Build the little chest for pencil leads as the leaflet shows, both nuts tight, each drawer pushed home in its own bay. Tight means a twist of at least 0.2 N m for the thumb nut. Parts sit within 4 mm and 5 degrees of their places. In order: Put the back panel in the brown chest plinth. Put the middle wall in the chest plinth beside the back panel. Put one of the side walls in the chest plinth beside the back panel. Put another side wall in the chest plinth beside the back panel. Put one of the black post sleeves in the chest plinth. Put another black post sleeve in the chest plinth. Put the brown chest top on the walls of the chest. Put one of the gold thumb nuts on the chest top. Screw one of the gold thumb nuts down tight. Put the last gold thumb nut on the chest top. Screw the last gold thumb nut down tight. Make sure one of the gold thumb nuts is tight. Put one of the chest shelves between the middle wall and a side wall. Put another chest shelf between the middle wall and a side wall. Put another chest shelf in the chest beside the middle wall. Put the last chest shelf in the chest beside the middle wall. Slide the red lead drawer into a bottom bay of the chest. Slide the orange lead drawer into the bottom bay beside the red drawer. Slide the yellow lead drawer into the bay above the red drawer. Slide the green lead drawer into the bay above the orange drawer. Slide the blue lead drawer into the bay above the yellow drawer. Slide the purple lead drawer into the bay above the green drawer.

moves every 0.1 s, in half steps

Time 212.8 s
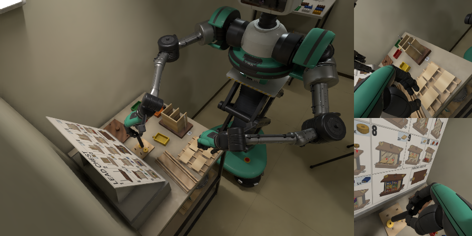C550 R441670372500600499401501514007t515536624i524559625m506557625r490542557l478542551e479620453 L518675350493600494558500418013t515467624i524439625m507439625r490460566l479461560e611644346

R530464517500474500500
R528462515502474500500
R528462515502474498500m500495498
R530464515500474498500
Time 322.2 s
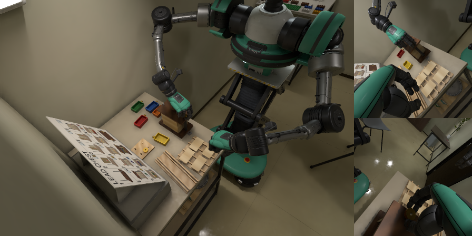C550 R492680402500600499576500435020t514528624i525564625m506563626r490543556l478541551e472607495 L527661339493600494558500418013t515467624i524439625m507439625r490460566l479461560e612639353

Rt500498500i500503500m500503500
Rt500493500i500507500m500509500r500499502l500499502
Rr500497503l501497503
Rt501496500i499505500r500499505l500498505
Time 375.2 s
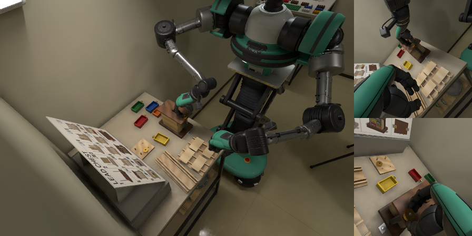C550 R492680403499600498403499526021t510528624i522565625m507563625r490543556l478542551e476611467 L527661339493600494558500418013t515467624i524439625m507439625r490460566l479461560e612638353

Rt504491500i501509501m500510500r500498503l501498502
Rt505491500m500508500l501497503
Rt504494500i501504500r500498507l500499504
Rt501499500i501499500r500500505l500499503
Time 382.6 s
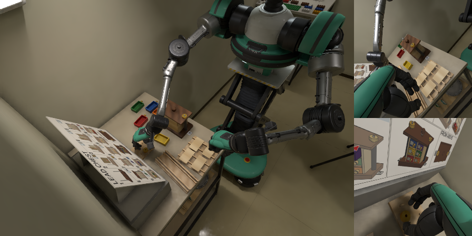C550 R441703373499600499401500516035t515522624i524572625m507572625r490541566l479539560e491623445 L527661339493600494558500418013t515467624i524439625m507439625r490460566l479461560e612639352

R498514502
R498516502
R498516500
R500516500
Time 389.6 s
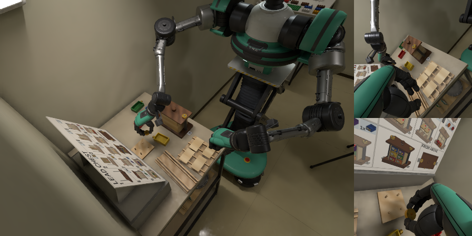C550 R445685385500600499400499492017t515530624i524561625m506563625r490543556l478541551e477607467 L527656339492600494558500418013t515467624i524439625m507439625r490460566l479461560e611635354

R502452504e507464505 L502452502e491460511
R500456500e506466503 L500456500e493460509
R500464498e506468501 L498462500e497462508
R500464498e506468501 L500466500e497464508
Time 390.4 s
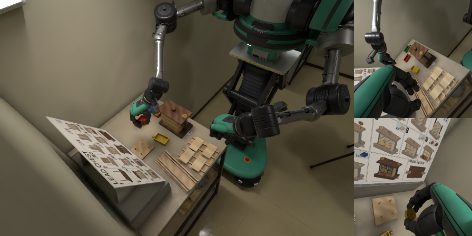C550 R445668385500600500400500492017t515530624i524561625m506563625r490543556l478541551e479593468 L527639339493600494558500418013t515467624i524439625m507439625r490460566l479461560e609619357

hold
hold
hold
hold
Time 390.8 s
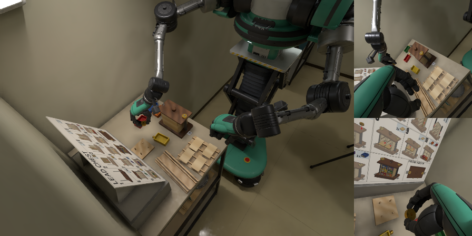C550 R446669385500600500400500492017t515529624i524561625m506562625r490543556l478541551e480592468 L527639339493600494558500418013t515467624i524439625m507439625r490460566l479461560e608618358

hold
L502498502
hold
hold
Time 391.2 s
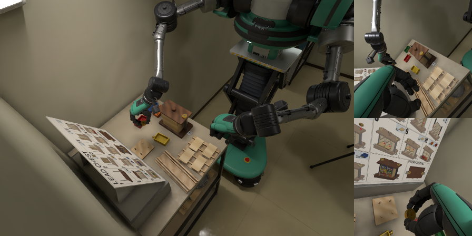C550 R445668385500600500400500492017t515529624i524561625m506562625r490543556l478541551e480592468 L527639339493600494558500418013t515467624i524439625m507439625r490460566l479461560e609618358

hold
hold
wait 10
R503498510500494500500
R509496521500486500500
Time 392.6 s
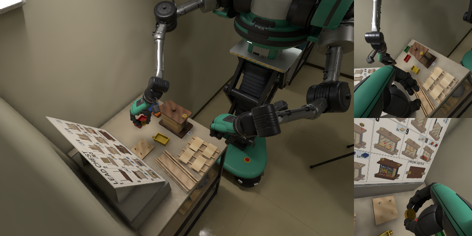C550 R446668386500600500401500490017t515529624i524561625m506562625r490543556l478541551e479592469 L527639339493600494558500418013t515467624i524439625m507439625r490460566l479461560e609618358

R514496535500478500500
R519496544500472500500
R520494550500470500500
R522494552500468500500
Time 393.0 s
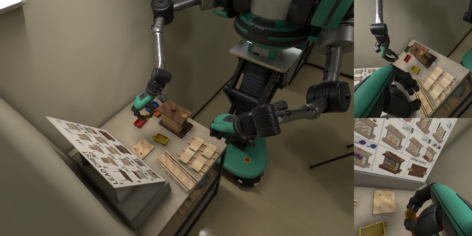C550 R449667395499600500404499471017t515529624i524561625m506562625r490543556l478541551e476589482 L527639339493600494558500418013t515467624i524439625m507439625r490460566l479461560e609618358

R524496551500468498500
R524494551500468498500
R522494552500468500500
R524496553500466500500
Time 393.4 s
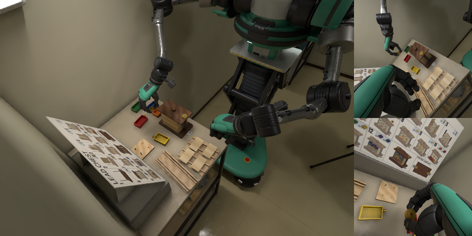C550 R454666406499600499414499449017t515529624i524561625m506562625r490543556l478541551e475587499 L527639339493600494558500418013t515467624i524439625m507439625r490460566l479461560e609618358

R524496553500466498500t500513496i499496499
R524496551502468498500
R526502549502470500500
R526510547500472500500
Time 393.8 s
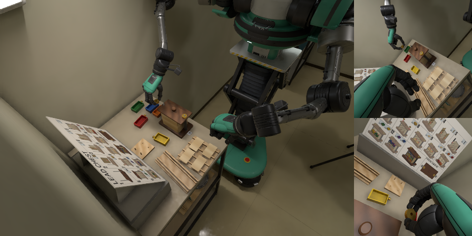C550 R460666417499600500429499429017t515530624i523561625m506563625r490543556l478541551e477586514 L527639339493600494558500418013t515467624i524439625m507439625r490460566l479461560e609618358

R525522539500476498500
R522528532500480498500
R517526522500486500500
R512520515500492500500
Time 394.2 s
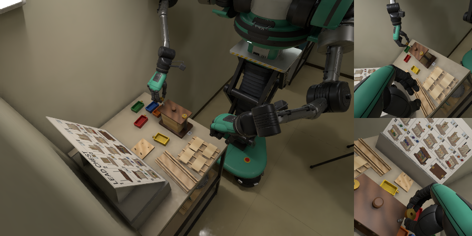C550 R464671424499600499441499419017t515530624i523561625m506563625r490543556l478541551e480587522 L527639339493600494558500418013t515467624i524439625m507439625r490460566l479461560e609618358

R507510509
hold
hold
hold
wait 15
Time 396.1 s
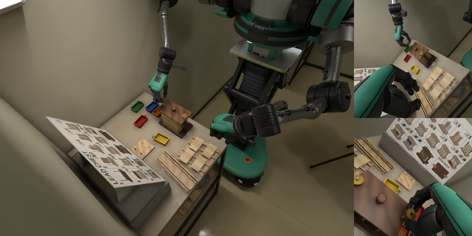C550 R465673425500600500442499418017t515530624i523561625m506563625r490543556l478541551e480588522 L527639339493600494558500418013t515467624i524439625m507439625r490460566l479461560e609618358

R500502500
R500504500
R500506498500498502500
R502508498
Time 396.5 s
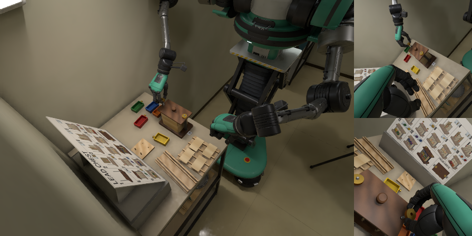C550 R465674425499600500443499418017t515530624i523561625m506563625r490543556l478541551e480588522 L527639339493600494558500418013t515467624i524439625m507439625r490460566l479461560e609618358

R502508500498500502500
R500508500
R500506500498500502500t499512497
R500504500
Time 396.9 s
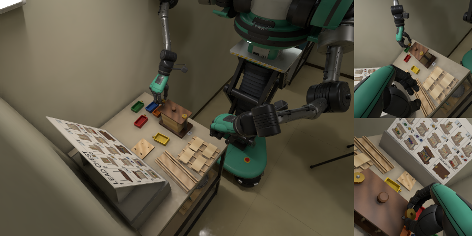C550 R465676425497600498443497418017t515530624i523561625m506563625r490543556l478541551e480589521 L527639339493600494558500418013t515467624i524439625m507439625r490460566l479461560e609618358

R502504500
R500504500500500502500
hold
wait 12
Rt501513496i500496499
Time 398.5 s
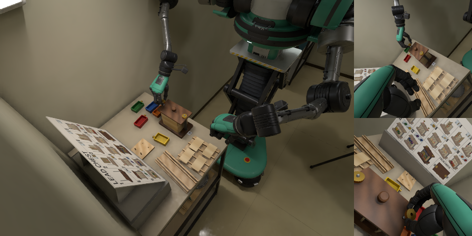C550 R465676425497600498443497418017t514529624i523561625m506563625r490543556l478541551e480589521 L527639339493600494558500418013t515467624i524439625m507439625r490460566l479461560e609618358

hold
hold
hold
hold
R502498502
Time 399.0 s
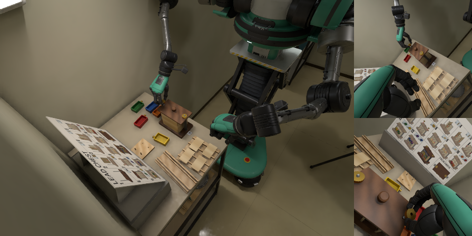C550 R465676425497600498443497418017t515530624i524561625m506563625r490543556l478541551e480589521 L527639339493600494558500418013t515467624i524439625m507439625r490460566l479461560e609618358

hold
R502498502
hold
R500500502
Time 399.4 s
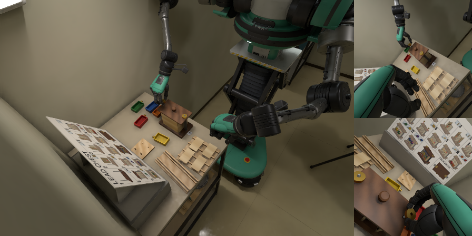C550 R466676425497600498443497418017t515530624i524561625m506563625r490543556l478541551e480589522 L527639339493600494558500418013t515467624i524439625m507439625r490460566l479461560e609618358

hold
R500502500
R500502500
R500502500
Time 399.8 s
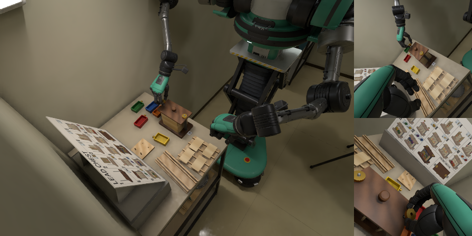C550 R465677425497600499443497418017t515530624i524561625m506563625r490543556l478541551e480589521 L527639339493600494558500418013t515467624i524439625m507439625r490460566l479461560e609618358

R502504500
hold
hold
R500500500
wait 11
Rt501512497m499491496
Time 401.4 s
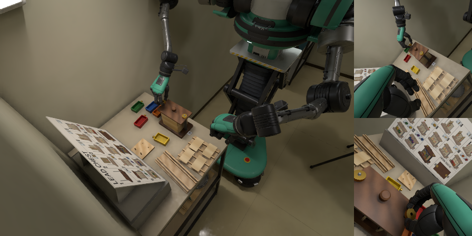C550 R466677425497600499443497418017t515530624i524561625m506563625r490543556l478541551e480589521 L527639339493600494558500418013t515467624i524439625m507439625r490460566l479461560e609618358

hold
hold
hold
hold
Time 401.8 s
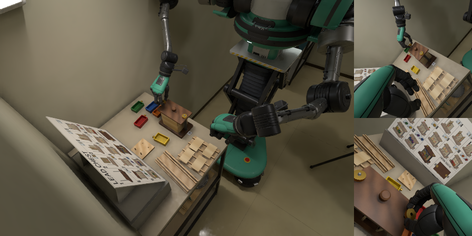C550 R466677425497600498443497418017t516529624i524561625m505562625r490543556l478541551e480589521 L527639339493600494558500418013t515467624i524439625m507439625r490460566l479461560e609618358

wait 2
R500500502
R500502502
R500504500500502500500
R500506500500504500500
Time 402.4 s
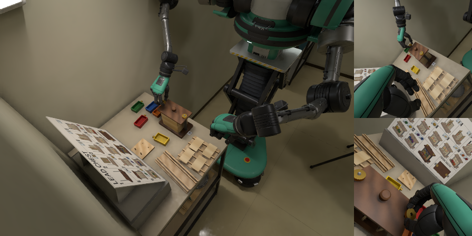C550 R466678425497600499442497419017t516530624i524561625m505562625r490543556l478541551e480590521 L527639339493600494558500418013t515467624i524439625m507439625r490460566l479461560e609618358

R500506500500508500500
R500506500500510500500
R500504500500512500500
R500504502500518500500
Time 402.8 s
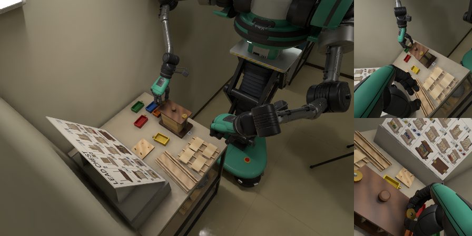C550 R466679425497600499435497424017t516530624i524561625m505562625r490543556l478541551e480591520 L527639339493600494558500418013t515467624i524439625m507439625r490460566l479461560e609618358

R502502502500524500500
R502502500500532500500e493502479
R502502500498556498500t498512496i499495498m501492496
R500502500498576498500
